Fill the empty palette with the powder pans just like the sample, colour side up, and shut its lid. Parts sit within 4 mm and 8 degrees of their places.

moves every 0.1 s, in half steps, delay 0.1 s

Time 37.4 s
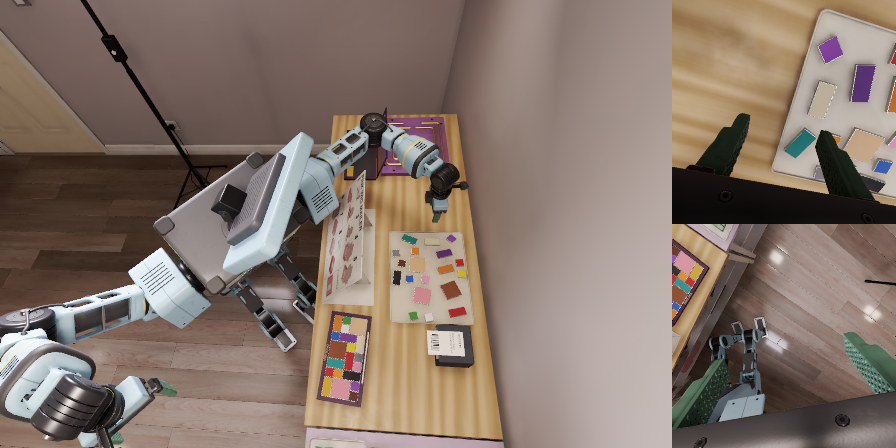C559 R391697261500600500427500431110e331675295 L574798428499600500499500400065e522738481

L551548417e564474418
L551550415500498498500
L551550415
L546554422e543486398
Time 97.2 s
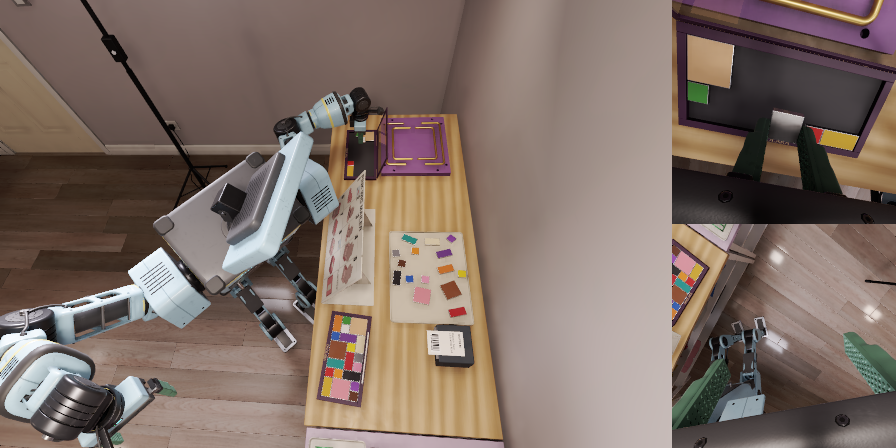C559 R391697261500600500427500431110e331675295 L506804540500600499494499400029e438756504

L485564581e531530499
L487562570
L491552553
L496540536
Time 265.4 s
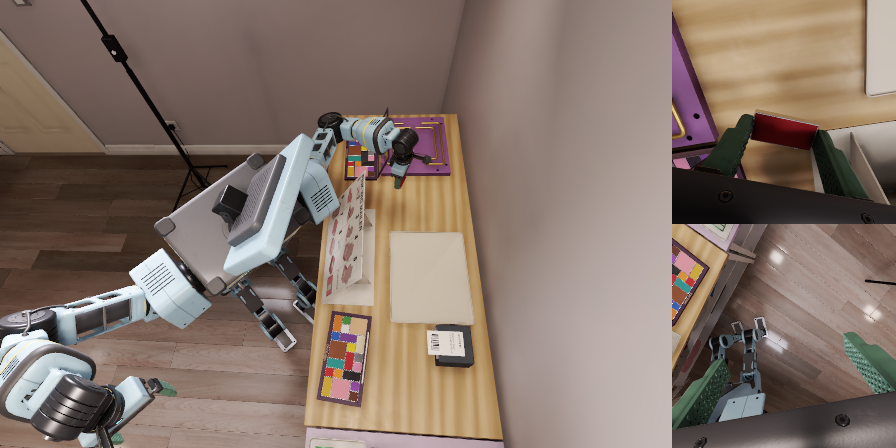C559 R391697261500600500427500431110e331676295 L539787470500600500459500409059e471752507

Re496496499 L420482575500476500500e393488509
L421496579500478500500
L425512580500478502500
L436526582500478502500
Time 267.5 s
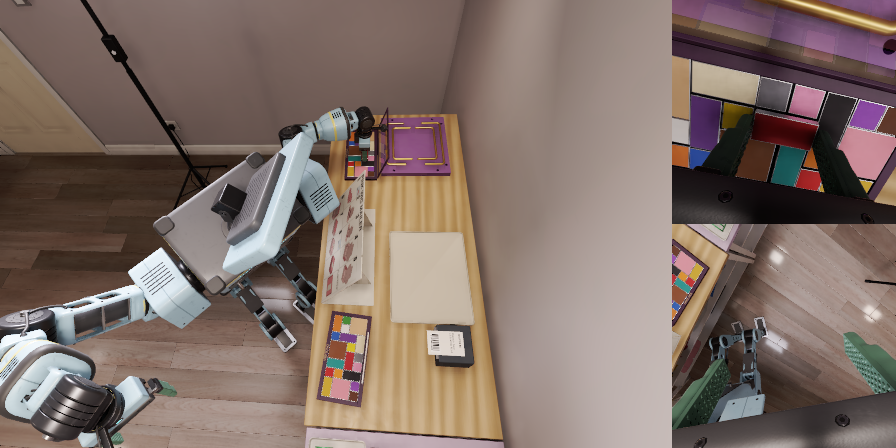C559 R391697261500600500427500431110e331676295 L511821531500600500494500400059e439763503

L496508501
L498510500
L500508500
L500504500
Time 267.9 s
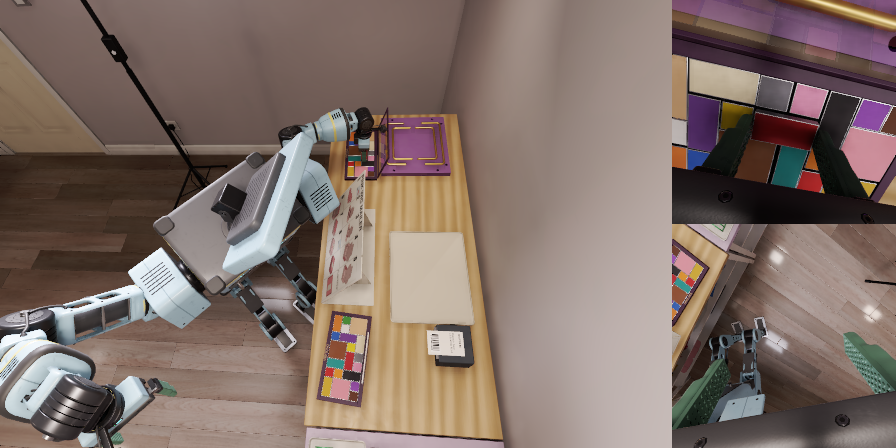C559 R391697261500600500427500431110e331676295 L510823531500600500494500400059e439764502

hold
hold
L500500500500500500514
L500500500500500500506
hold
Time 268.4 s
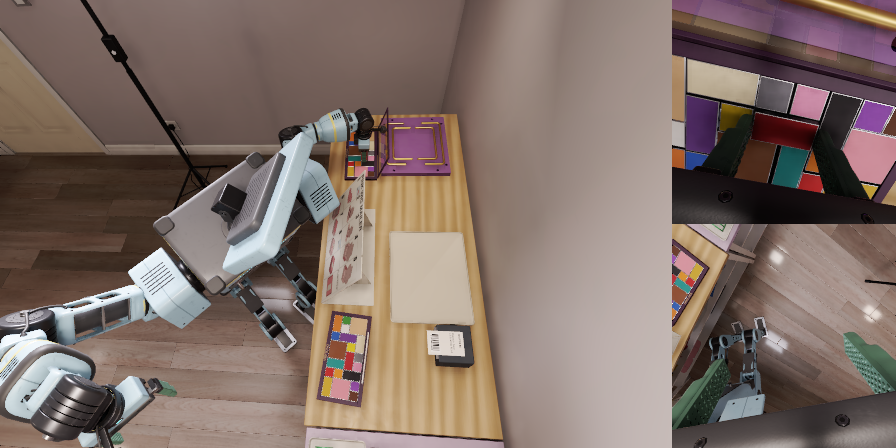C559 R391697261500600500427500431110e331676295 L510823531500600500494500400067e439764502

hold
L500498500
L500486500
L500470500
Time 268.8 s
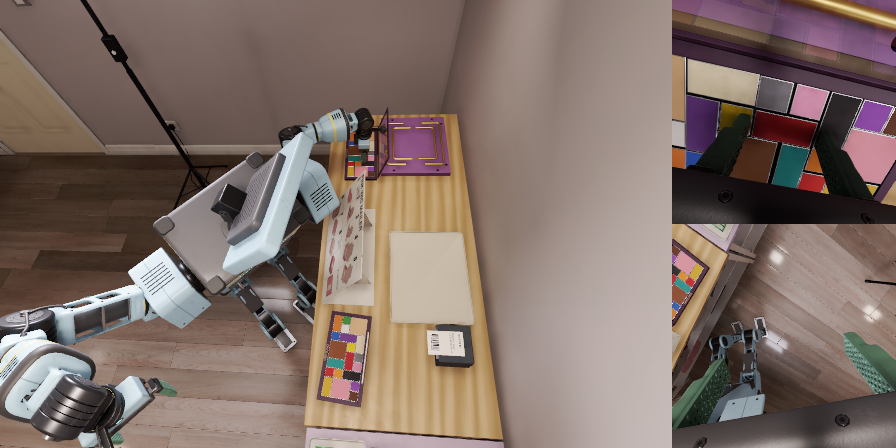C559 R391697261500600500427500431110e331676295 L510822531500600500494500400065e439763502

L497454503
L491442506
L480430511
L472426514
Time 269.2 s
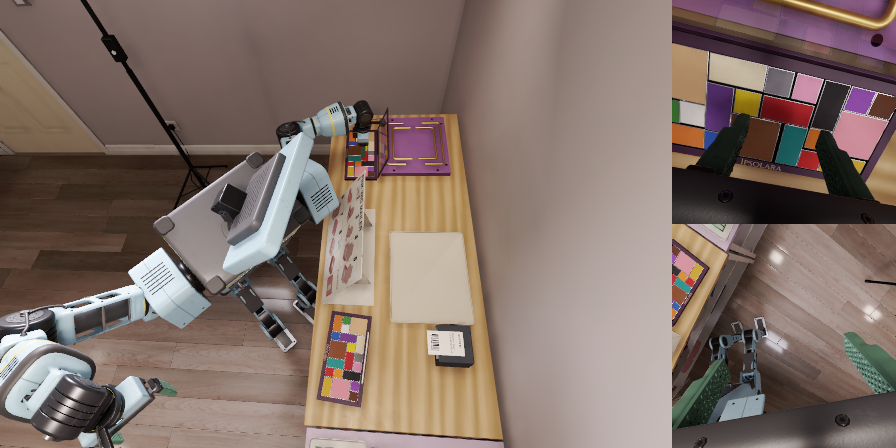C559 R391697261500600500427500431110e331676295 L508810532500600500494500400065e436757504

L469432515
L470444513e481480498
L475460509
L485472505
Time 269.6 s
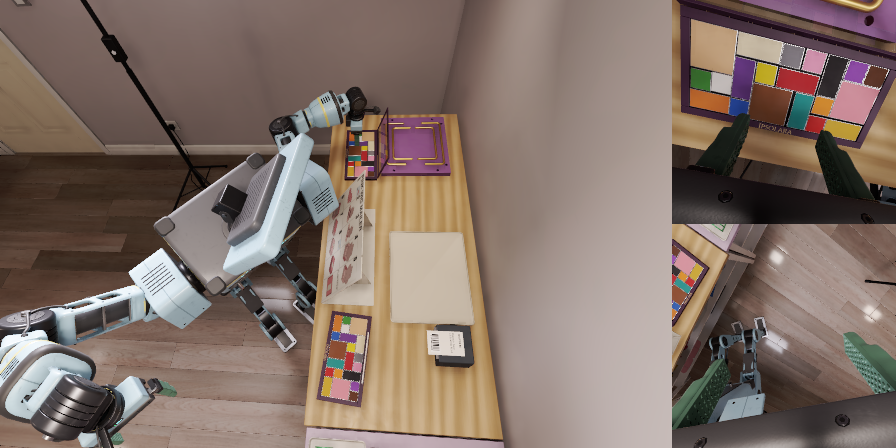C559 R391698261500600500427500431110e331677295 L502797535500600500494500400065e432752503

L493484504
hold
hold
hold
L508494500500484500495
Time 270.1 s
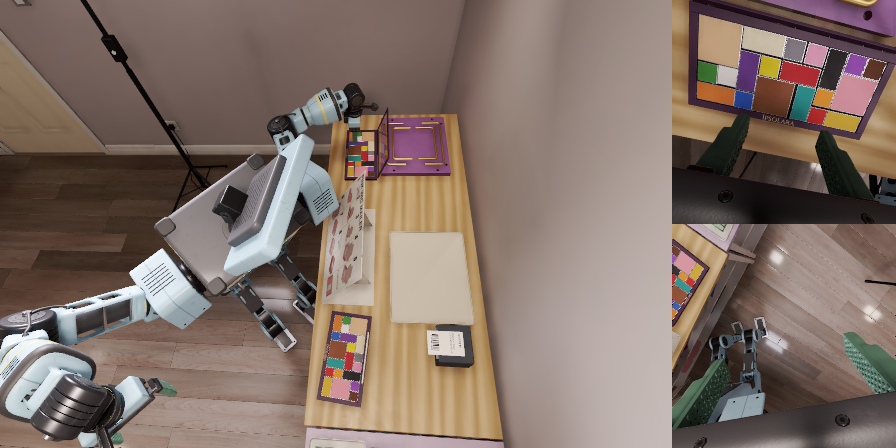C559 R391697261500600500427500431110e331676295 L501795536500600500494500400065e432751503

L518486498500470500500
L522484499500464500500
L522484499500462500500
L520486500500462500500
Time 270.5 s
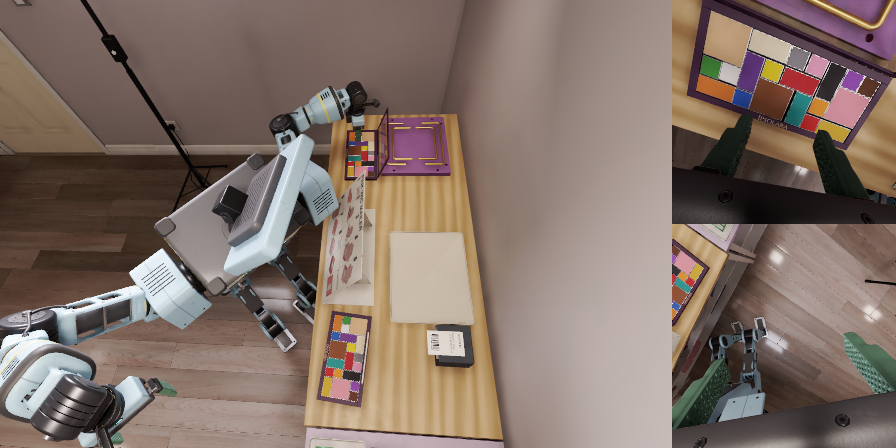C559 R391697261500600500427500431110e331676295 L504793535500600500516500401060e435750505

L520486498500464500500
L518486498500464500500
L516488499500462500500
L516490499500462500500
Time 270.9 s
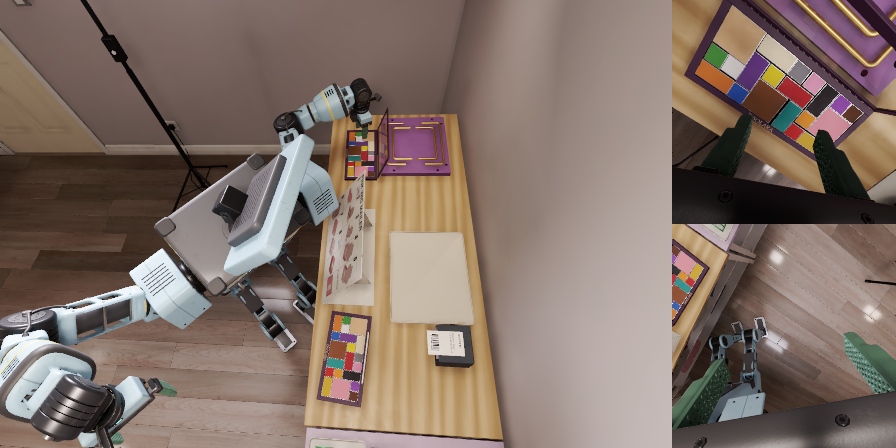C559 R391697261500600500427500431110e331676295 L509790535500600500543500410060e439750506

L518490498500464500500
L518490500500464500500
L518490500500464500500
L518492498502464500500
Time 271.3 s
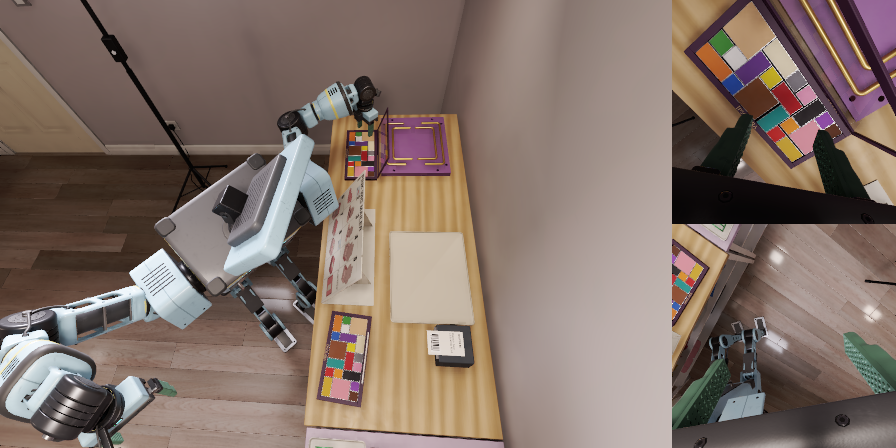C559 R391697261500600500427500431110e331676295 L512787535500600500566500425060e443749507

L520492496502464500500
L518492498500462500500
L518492500500462500500
L520492500500464500500
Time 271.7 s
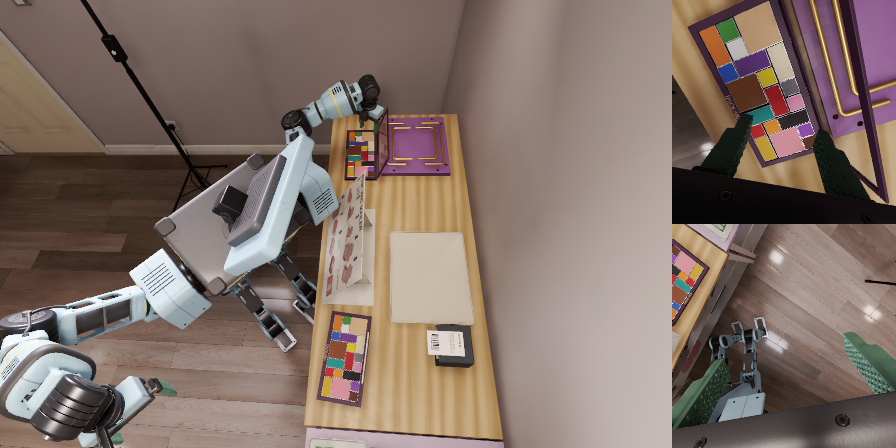C559 R391697261500600500427500431110e331676295 L516786535500600500584500446060e447749508

L520494500500464500500
L522494499500462500500
L522496499500462500500
L526498498500464500500
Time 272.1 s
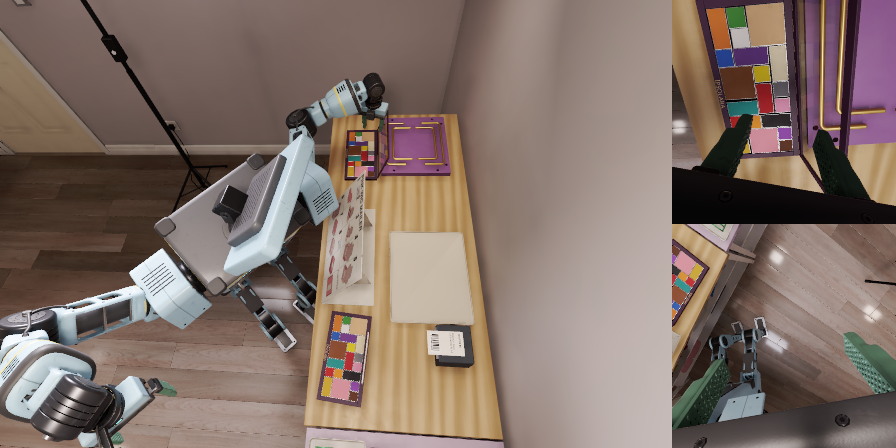C559 R391697261500600500427500431110e331676295 L521784534499600500596501472060e452749508

L531498499500466500500
L539500500500474500500
L545506498502486500500
L544516496502494500500
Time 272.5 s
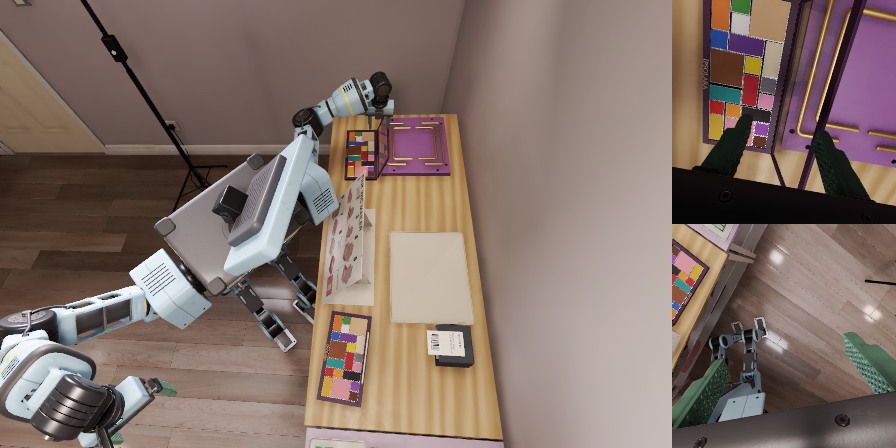C559 R391697261500600500427500431110e331676295 L528784534499600500600501493060e460749509

L536528496
L520538498
L500538500
L482528500
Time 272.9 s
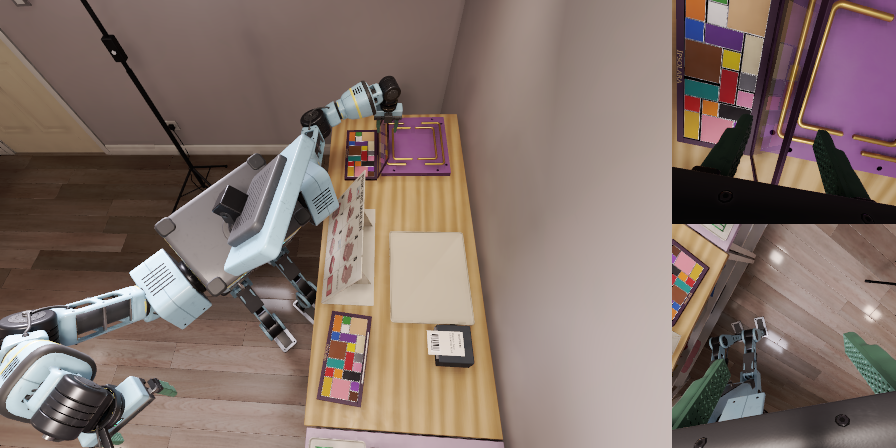C559 R391697261500600500427500431110e331676295 L534791534499600500600501495060e463751508

L471516500
L467506501
L467500501
L462492502
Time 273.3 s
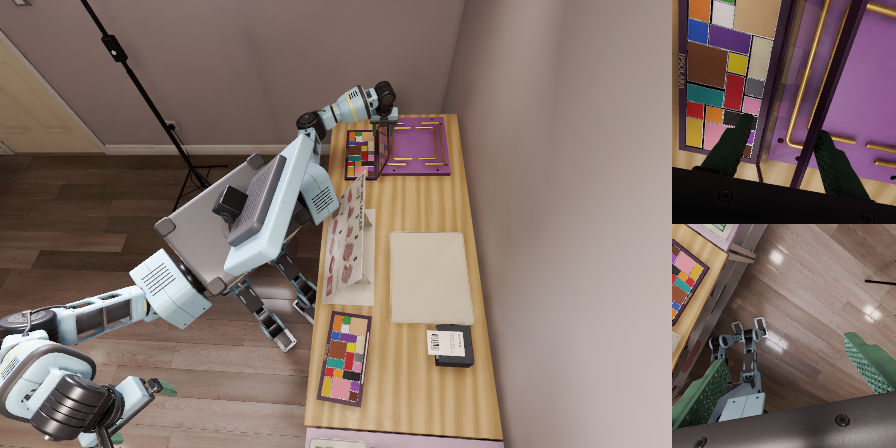C559 R391697261500600500427500431110e331676295 L528794534500600501600500495060e456753508

L455488502
L449494501
L445504502
L443518502
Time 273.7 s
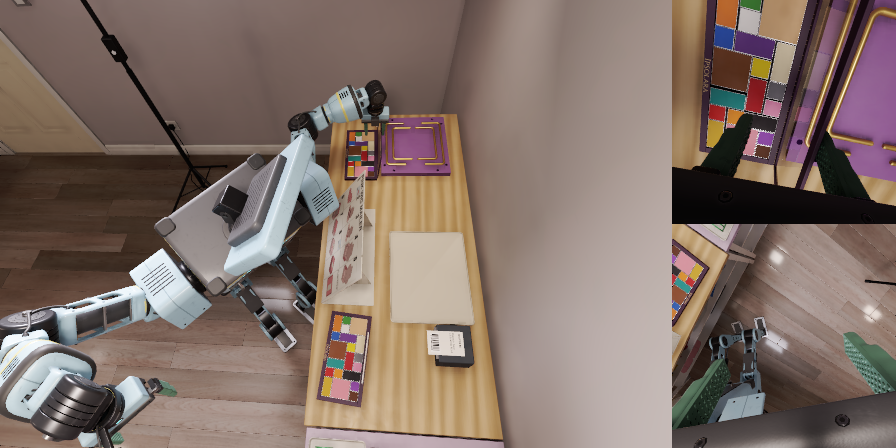C559 R391697261500600500427500431110e331676295 L519792534500600501600500495060e447754507

L443530502
L449542503
L460550505
L476556503
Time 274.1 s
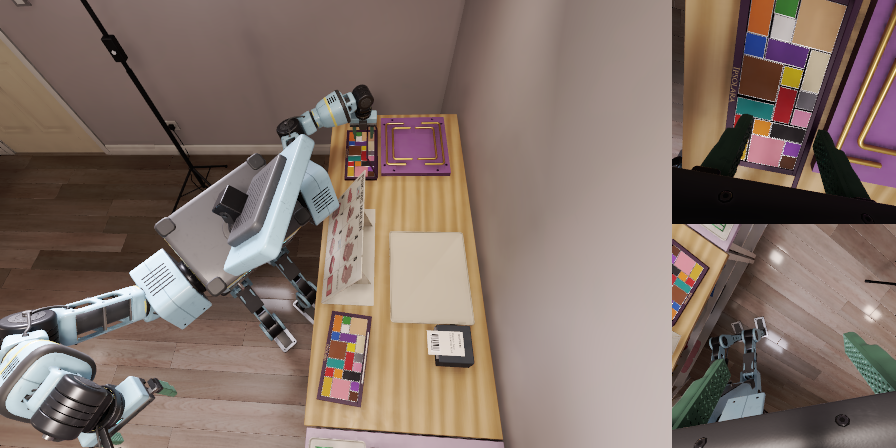C559 R391697261500600500427500431110e331676295 L507800535500600501600500495060e437758504

L488558501
L484546500
L474534502
L469528501
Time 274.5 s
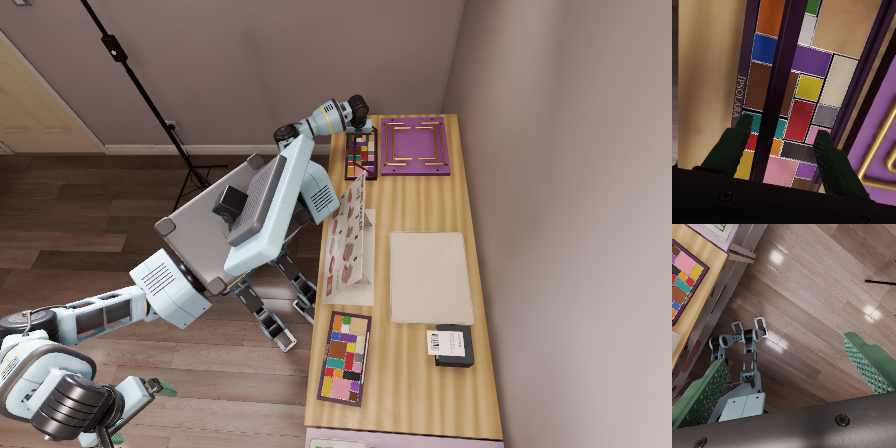C559 R392697261500600500427500431110e331676295 L503810535499600500600501495060e433763501

L470530503
L476530501
L484528501
L492524500
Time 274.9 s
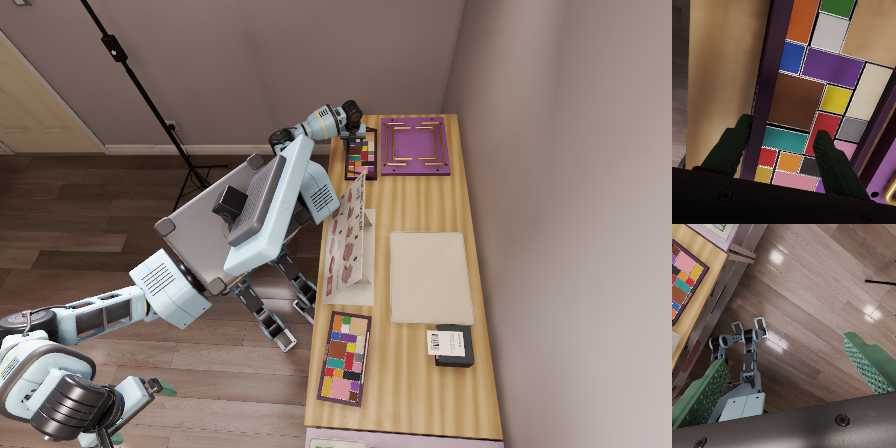C559 R391697261500600500427500431110e331676295 L497817535500600500600500495060e429765498

L494522501
L498520500
L500514500
L500506500
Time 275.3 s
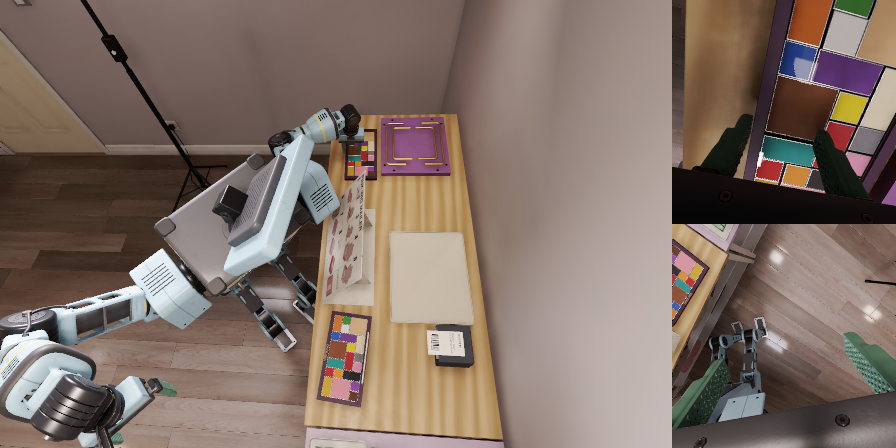C559 R391697261500600500427500431110e331676295 L496821535500600500600500495060e429767498

L500502500
hold
hold
L500484500500500500540
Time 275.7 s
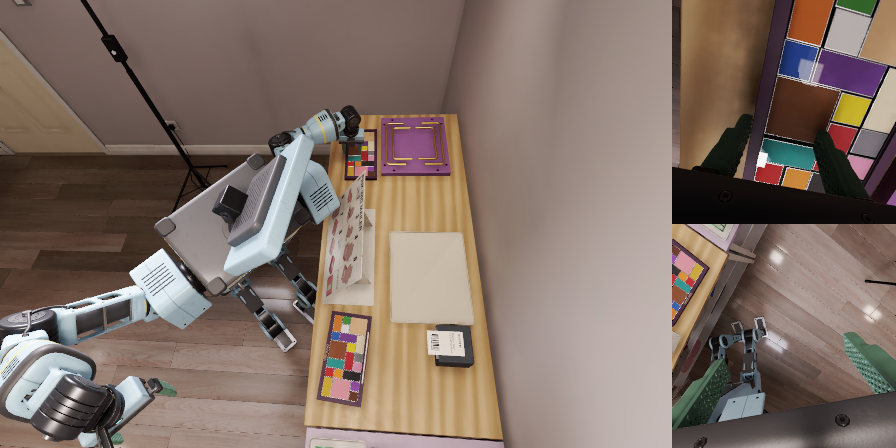C559 R391697261500600500427500431110e331676295 L496822535500600500600500495060e429767498

L500468500500500500540
L496450501500500500540
L492438502500500500532
L484424501
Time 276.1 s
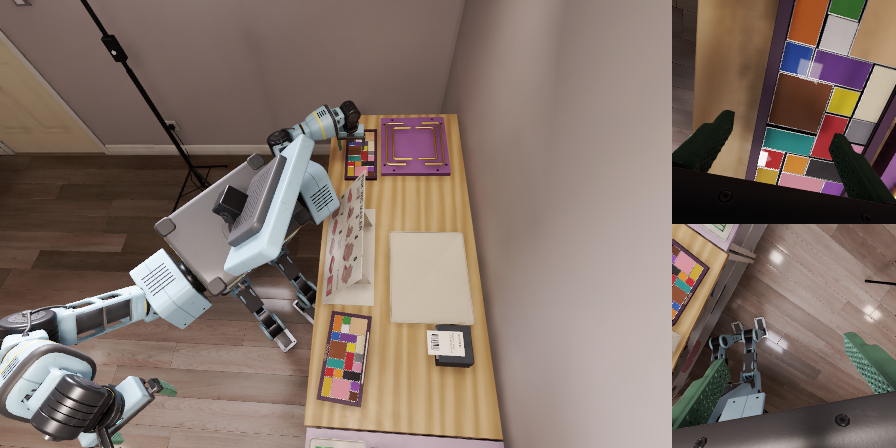C559 R391697261500600500427500431110e331676295 L495812536500600501600500495100e428763499

L478418501
L476426501
L478438503
L480454504
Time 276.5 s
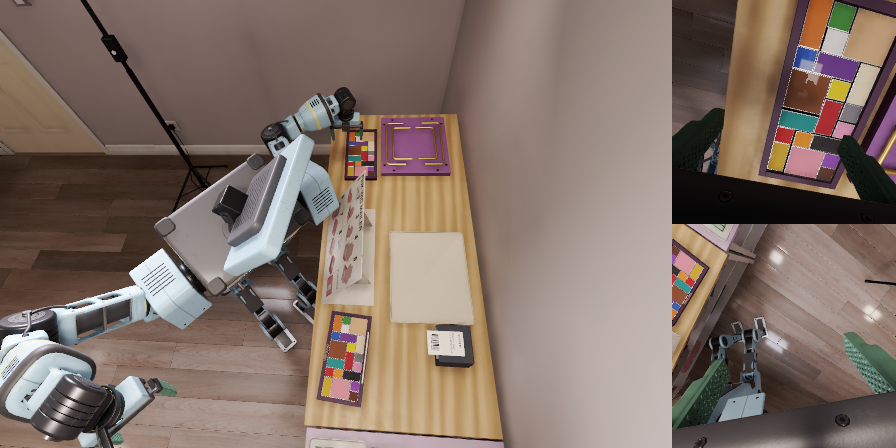C559 R391697261500600500427500431110e331676295 L491796536500600501600500495110e424755499

L484470501
L490486500
hold
hold
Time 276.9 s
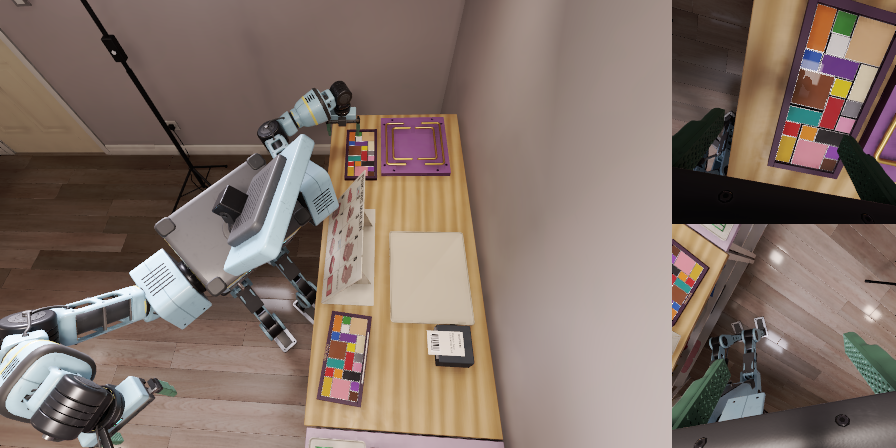C559 R391697261500600500427500431110e331676295 L488792536500600501600500495110e422753499

hold
hold
hold
hold
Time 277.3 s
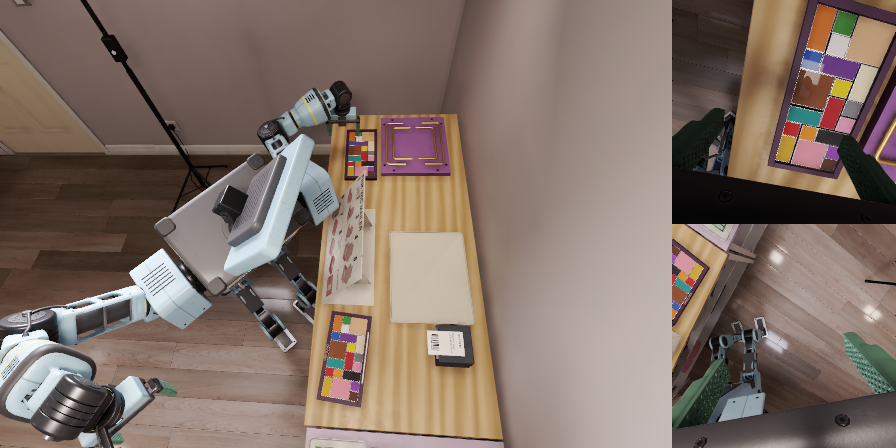C559 R391697261500600500427500431110e331676295 L488792536500600501600500495110e422753499

hold
hold
hold
hold
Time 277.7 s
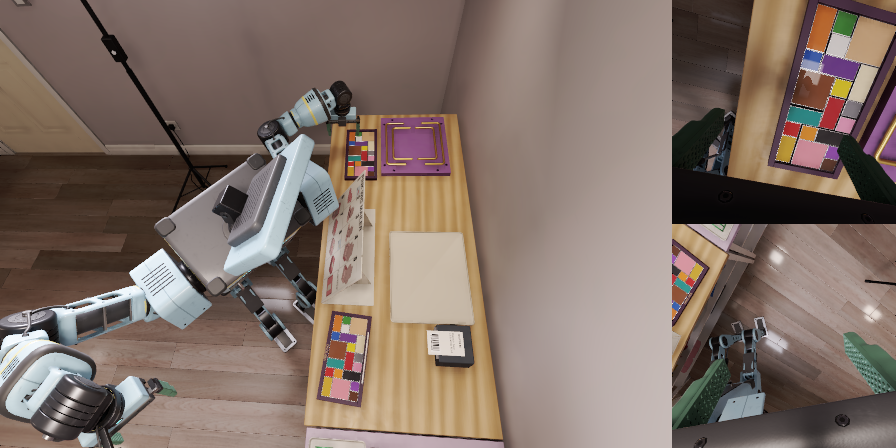C559 R391697261500600500427500431110e331676295 L488792536500600500600500495110e422753499

done
